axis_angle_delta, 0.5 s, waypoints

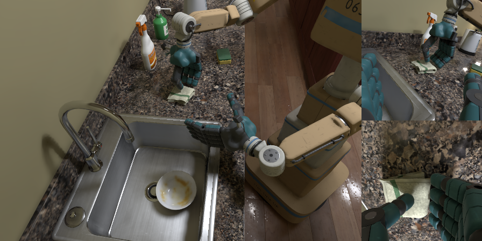R 526 -449 923, 12 5 -99, -92 -36 -13, 29, tips 0 -28 180, 43 26 184, 14 26 184, -14 26 184, -43 26 184. L 592 -168 991, 0 -99 -11, -97 -2 23, 156, tips 0 97 180, 43 -93 183, 14 -93 183, -14 -93 183, -43 -93 183. Camera 974 258 1650, -32 -56 -77, -81 58 -8

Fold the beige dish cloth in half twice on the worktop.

right position: -0.2 0.0 -0.7; rotation: -0.11 -0.54 0.83 0.2; gripper: 3.1; thumb: 0.0 -0.2 0.1; index: 0.0 0.1 0.0; middle: 0.0 0.1 0.0; ring: 0.0 0.1 0.0; little: 0.0 0.1 0.0
left position: 0.0 0.0 0.0
